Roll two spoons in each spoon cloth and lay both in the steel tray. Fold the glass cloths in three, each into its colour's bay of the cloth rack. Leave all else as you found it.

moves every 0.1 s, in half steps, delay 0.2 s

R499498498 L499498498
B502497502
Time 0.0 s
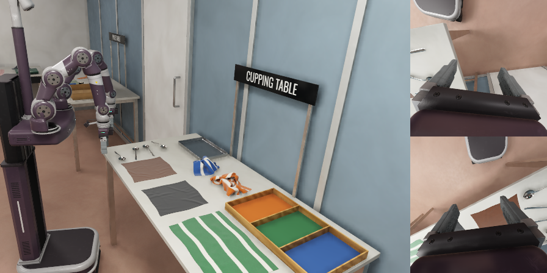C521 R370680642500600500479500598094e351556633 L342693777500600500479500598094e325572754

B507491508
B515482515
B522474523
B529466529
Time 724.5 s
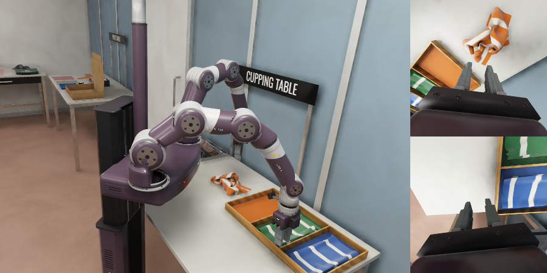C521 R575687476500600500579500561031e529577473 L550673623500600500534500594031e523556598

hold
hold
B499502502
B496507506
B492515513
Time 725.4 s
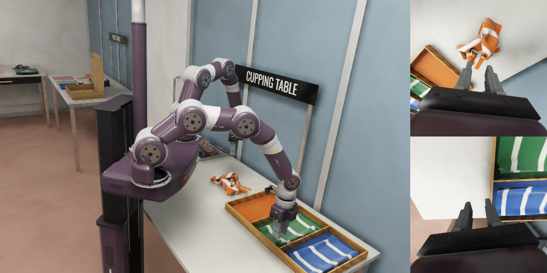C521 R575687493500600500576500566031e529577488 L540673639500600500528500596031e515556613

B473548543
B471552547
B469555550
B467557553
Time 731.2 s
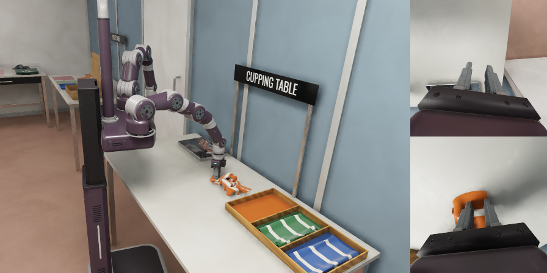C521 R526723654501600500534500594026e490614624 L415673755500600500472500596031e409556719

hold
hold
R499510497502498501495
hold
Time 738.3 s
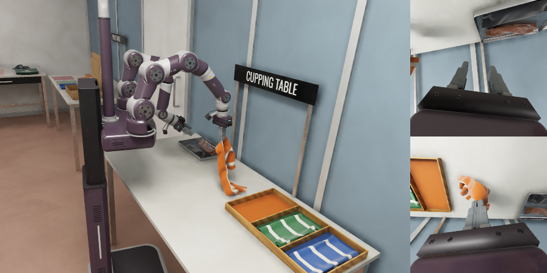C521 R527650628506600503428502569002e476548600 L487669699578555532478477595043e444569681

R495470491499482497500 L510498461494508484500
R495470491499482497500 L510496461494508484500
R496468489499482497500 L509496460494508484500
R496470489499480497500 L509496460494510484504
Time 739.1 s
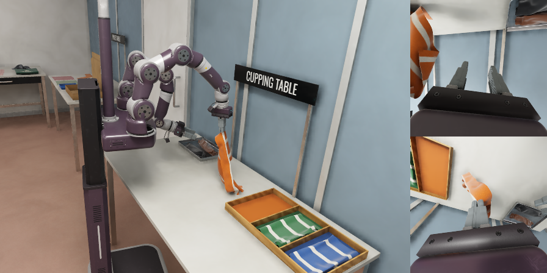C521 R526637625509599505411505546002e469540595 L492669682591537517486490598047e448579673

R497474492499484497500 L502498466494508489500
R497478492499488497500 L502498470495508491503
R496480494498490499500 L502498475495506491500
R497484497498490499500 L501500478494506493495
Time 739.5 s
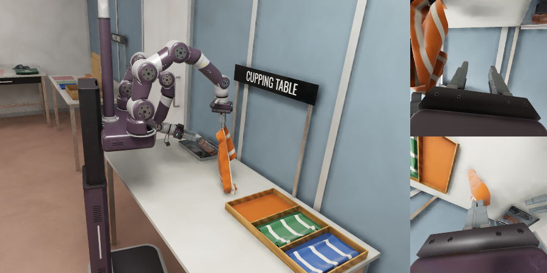C521 R526630623510599506406508533002e466538593 L493668673595529509491496600050e450584669

R497488497501492498500 L501500483496504494500e511514494
R497490497501494498500 L500498489498504495500e513512495
R498492499498496499500 L500498491e510506498
hold
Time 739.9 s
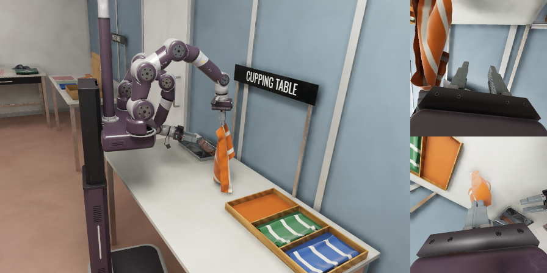C521 R526628622511599506404509528002e465537592 L494668670597525506494499600045e451587667

R498498499500498500500
R496498498
L498498499
hold
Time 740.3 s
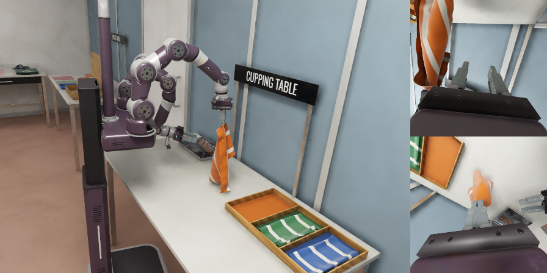C521 R526627622511599506404509526002e465536592 L494668669597525505495499600045e452587667

hold
R499498502
R498498504 L499500502
hold
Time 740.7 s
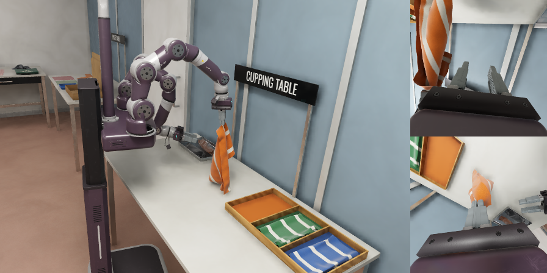C521 R526627622511599506404509526002e465536592 L494668669597525505495499600045e452587667

hold
hold
R496496498 L496496498
R496488498e500488500 L496486498e500490500
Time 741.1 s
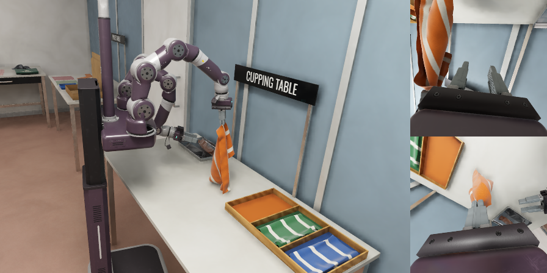C521 R526627623511599506404509526002e465536593 L494668669597525505495499600045e452587667

R498474499e502474501 L498474499e500476500
R498460499e500464500 L499460502e499464502
R497450501e496458498 L497450501e499452502
R497446501e498456499 L498448499e498450499
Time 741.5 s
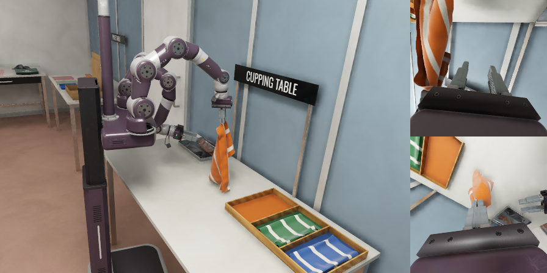C521 R526623622511599506404509526002e465531592 L494664669597525505495499600045e452582667

R496452498e500456500 L498452499e500454500
R496456498e500456500 L498454499e500458500
R498456499e502456501 L498456499e500458500
R498456499e502456501 L498458499e500460500
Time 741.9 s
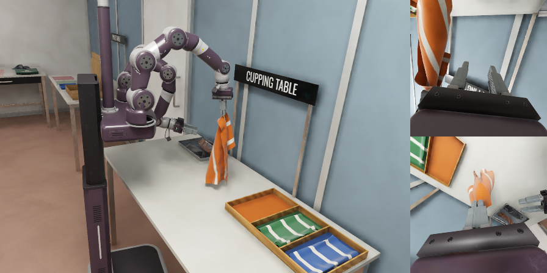C521 R526612622511599506404509526002e465521592 L494653669597525505495499600045e452571667

R498456499e500456500 L498456499e500458500
R497456501e500458500 L498454499e500458500
R496462500e502460501 L496462500e502464501
R496474498e504468502 L496476500e502478501
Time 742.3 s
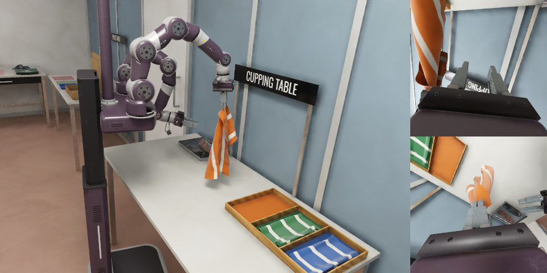C521 R526603622511599506404509526002e465512592 L494644669597525505495499600045e452561667

L498490499
L500496500
hold
hold
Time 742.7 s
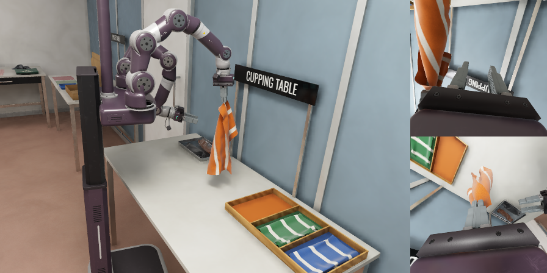C521 R526599622510599506404509526002e465508593 L494640669597525505495499600045e452559667

hold
hold
hold
L498498499
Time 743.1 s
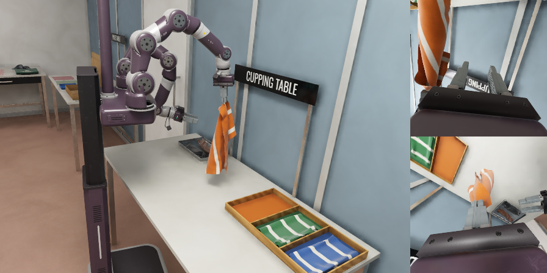C521 R526599622511599506404509526002e465508592 L494640669597525505495499600045e452558667

hold
hold
hold
hold
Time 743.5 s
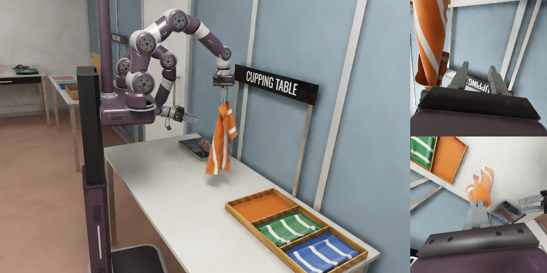C521 R526599622511599506404509526002e465508592 L494640669597525505495499600045e452558667

hold
hold
hold
hold
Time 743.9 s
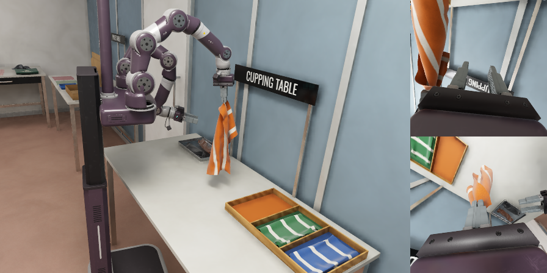C521 R526598622511599506404509526002e465508592 L494640669597525505495499600045e452558667

hold
hold
hold
hold
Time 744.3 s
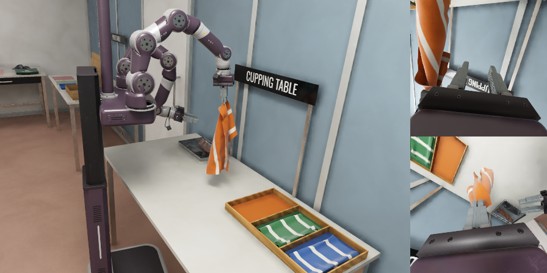C521 R526599622511599506404509526002e465508592 L494640669597525505495499600045e452558667

hold
hold
hold
hold
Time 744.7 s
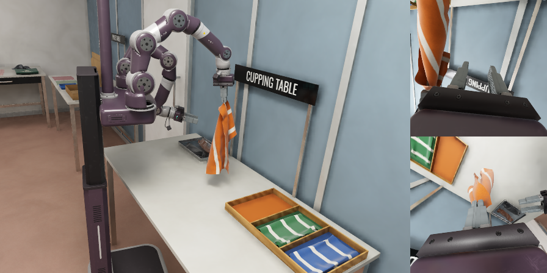C521 R526598622511599506404509526002e465508592 L494639669597525505495499600045e452558667

hold
hold
hold
hold
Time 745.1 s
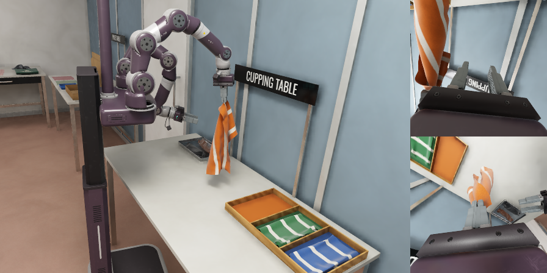C521 R526598622511599506404509526002e465508592 L494639669597525505495499600045e452558667

hold
hold
hold
hold
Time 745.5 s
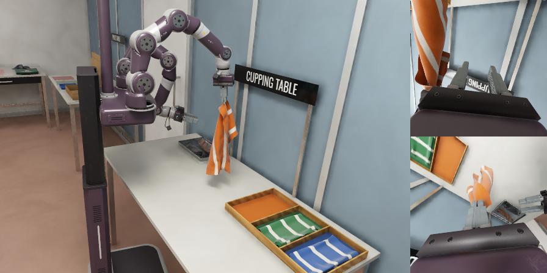C521 R526598622511599506404509526002e465508592 L494639669597525505495499600045e452558667

hold
hold
hold
hold
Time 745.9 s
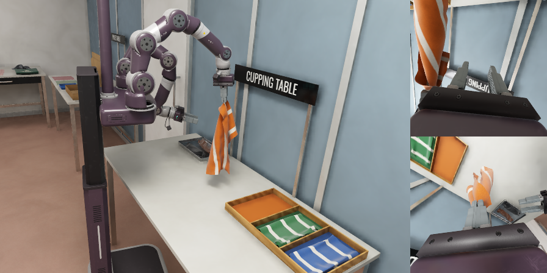C521 R526598622511599506404509526002e465508592 L494639669597525505495499600045e452558667

hold
hold
hold
R497498501500498500500 L499498497
R497498501500494500500 L501496494499502497500
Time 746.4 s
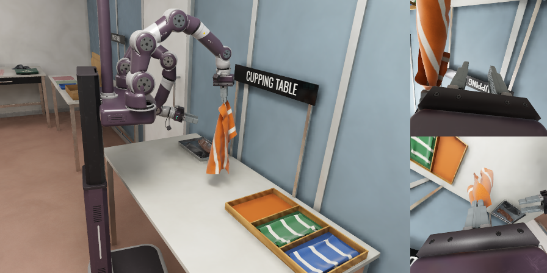C521 R526598622511599506404509526002e465508592 L494639669597525505495499600045e452558667

R498498499499492497500 L505496489
R498498499499490497500 L507496488500504500500
R496498498498486499500 L506494485501504498500
R496498498498482499500 L507494483499504497500
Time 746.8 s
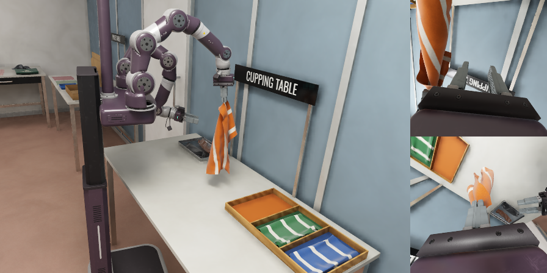C521 R526598623511599506403510520002e465507592 L496639667597524503497500600045e452558666

R497498501498482499500 L509496480499506497500
R497498501498484499500 L511494481501506498500
R498498499498484499500 L510494482501506498500
R498498499498482499500 L510494482499506497500
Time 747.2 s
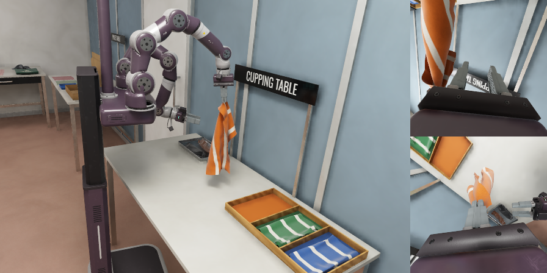C521 R526599623511599506401510506002e465508593 L498638663598522499501500600045e452558663

R498498499499482497500 L511494481499504497500
R496498500499482497500 L511494481499504497500
R496498500498482499500 L508494482499506497500
R498498499498484499500 L509494484501506498500
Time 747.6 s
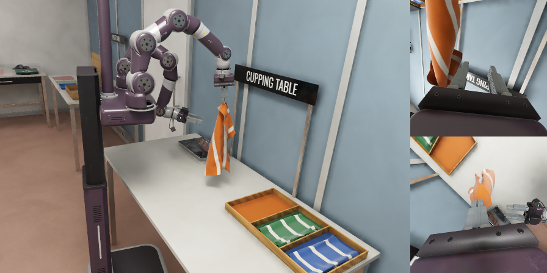C521 R526598623511599506401512492002e465507592 L501637659598520495505501600045e453558661

R498498499498484499500 L510494482501506498500
R497498501498482499500 L510494482
R498498499498484499500 L509494484499504497500
R496498498499486497500 L509492484499504497500
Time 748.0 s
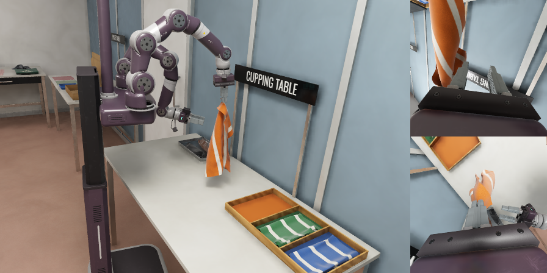C521 R526599623511599506403512480002e465507592 L504636656598519492508500600045e453557659

R496498498499488497500 L506494485501504498500
R498498499498490499500 L503494488501504498500
R498498499498490499500 L502496490
R497498501498492499500 L503496493
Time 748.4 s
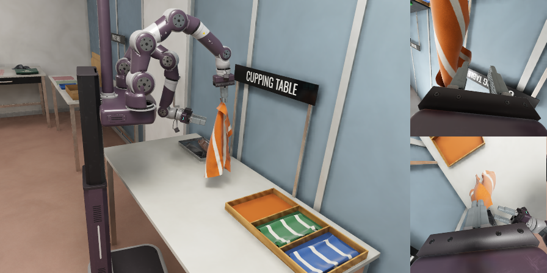C521 R526599622511599506405512471002e465507592 L506635652598517489511500599045e453557658

R496498500500494500500 L501498494500502500500
R496498500500496500500 L500498496
hold
hold
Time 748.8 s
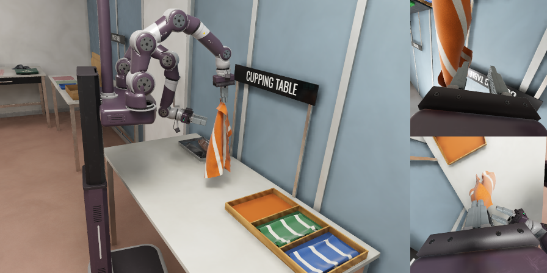C521 R526599622511599506407512466002e465507592 L507635651598517488512500599045e454557657

R498498499
hold
hold
hold
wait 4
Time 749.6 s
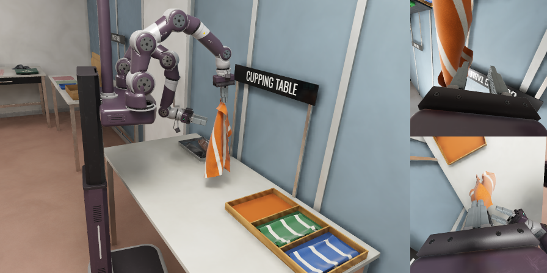C521 R526599622511599506407512466002e465507592 L507635651598517488512500599045e454557657

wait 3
L503498497501500498500
L513500495499502497500
L523502492499502497500
L528504490500502496503
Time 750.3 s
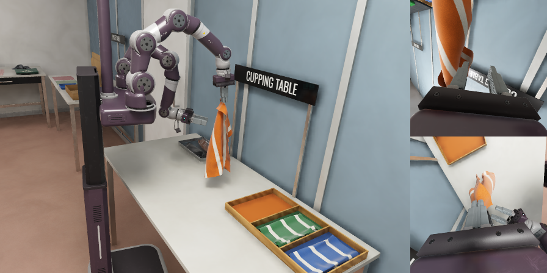C521 R526599622511599506407512466002e465507592 L508635650598516487513500599045e454557657

L531504489500502496500
L530504491500502496494
L528504490500502496500
L529504489500502496500
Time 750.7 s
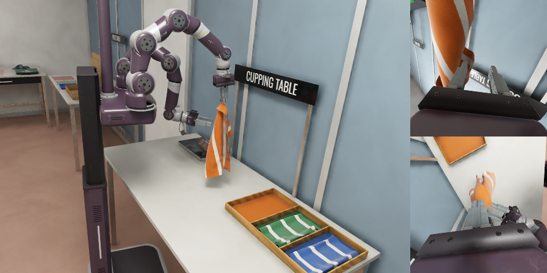C521 R526599622511599506407512466002e465507592 L516636649598513486514500599046e456560657

L531504489499502497500
L530504491499502497500
L529504493
L528504495
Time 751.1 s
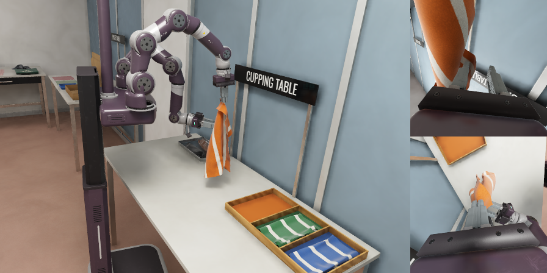C521 R526599622511599506407512466002e465507592 L523638646598510485515500599042e458564656

L526502496
L521502496
L519500495
L515500496
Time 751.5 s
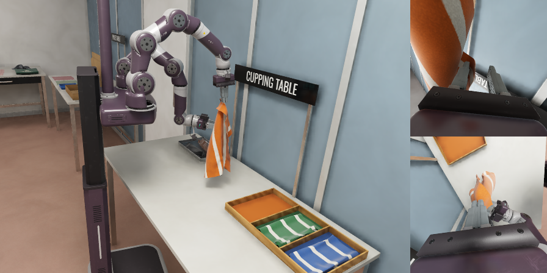C521 R526599622511599506407512466002e465507592 L530639645598509485516500599042e460566656

L511500496
L505498498
hold
L498498499
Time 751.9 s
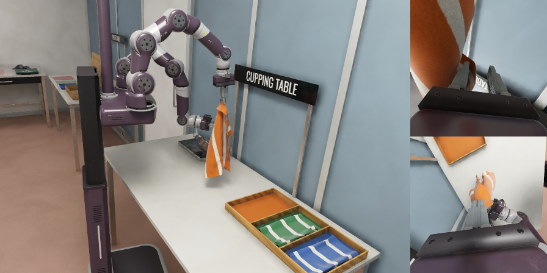C521 R526599622511599506407512466002e465507592 L533639644598510485516500599042e461567655

hold
L497498501
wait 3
L497496501
hold
L497498501
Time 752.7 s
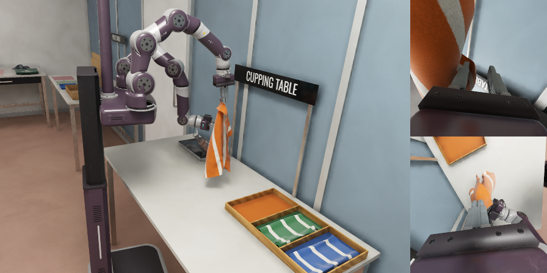C521 R526599622511599506407512466002e465507592 L533639644598510485516500599042e461566656

hold
hold
L496500498500500500493
L496500498500500500486
L497500497
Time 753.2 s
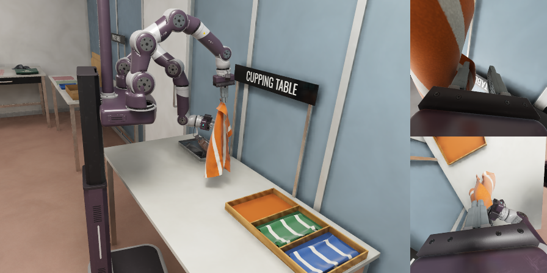C521 R526599622511599506407512466002e465507592 L533639644598510485516500599035e461566655

L495500496500500500493
L495498496
L497498497
hold
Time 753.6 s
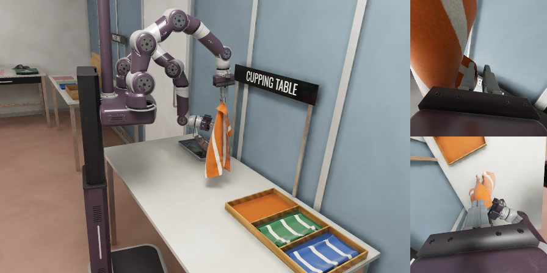C521 R526599622511599506407512466002e465507592 L533639644598510485516500599021e461567655

hold
L497498501500500500493
hold
L497498501500500500494
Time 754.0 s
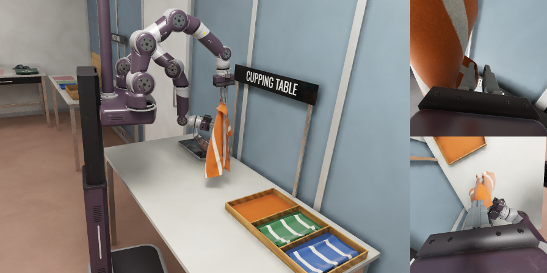C521 R526599622511599506407512466002e465507592 L533639643598510485516500599014e461567655

hold
hold
hold
L497498501500500500495
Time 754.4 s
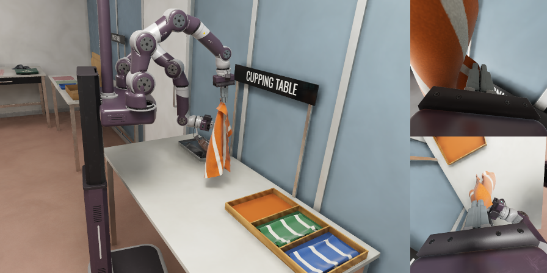C521 R526599622511599506407512466002e465507592 L533639643598510485516500599007e461567655

hold
hold
hold
L496498498
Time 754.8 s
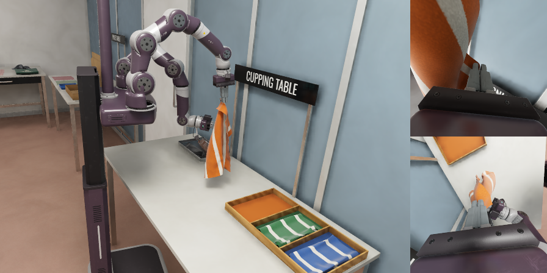C521 R526599622511599506407512466002e465507592 L533639644598510485516500599006e461566655

hold
hold
hold
hold
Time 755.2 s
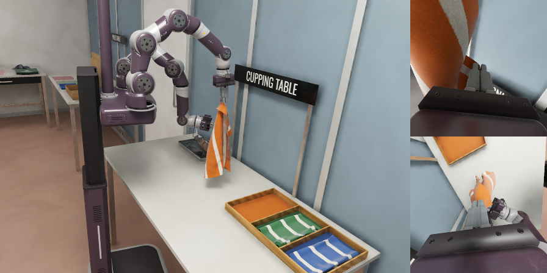C521 R526599622511599506407512466002e465507592 L533639643598510485516500599006e460566655

hold
hold
hold
hold
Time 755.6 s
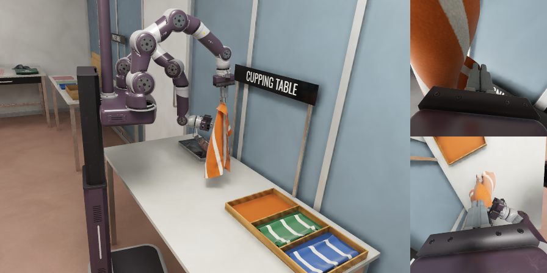C521 R526599622511599506407512466002e465507592 L533639643598510485516500599006e461566655

hold
hold
hold
hold
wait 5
